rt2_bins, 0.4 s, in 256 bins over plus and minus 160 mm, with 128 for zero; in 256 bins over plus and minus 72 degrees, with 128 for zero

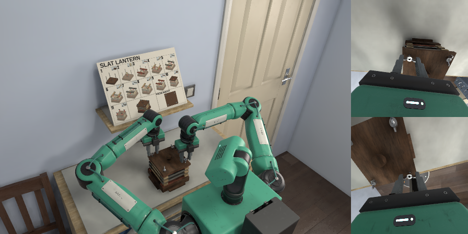R 422 -54 166, 0 0 -100, -10 -99 0, 33. L 544 64 168, 0 0 -100, -11 -99 0, 33. Base. Camera -385 572 1139, 67 -46 -58, -54 -84 4

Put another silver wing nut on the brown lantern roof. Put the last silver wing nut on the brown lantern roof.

0 128 127 125 128 128 128 255 128 129 125 128 128 128 255 128 128 128
